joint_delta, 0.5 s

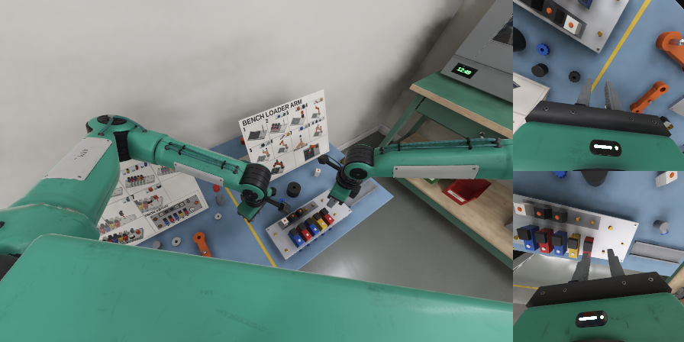R joints 95 46 -123 119 78 -63 14, 466 -214 127, 0 0 -100, 88 -47 0, 34. L joints 73 27 -103 122 66 -82 -21, 381 49 111, 0 0 -100, -86 51 0, 25. Torso joints 754. Base. Camera 127 9 715, 58 8 -81, 14 -99 0

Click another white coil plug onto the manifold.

R461397535246610517199500 L502500502503503498501500 T497 B500500500
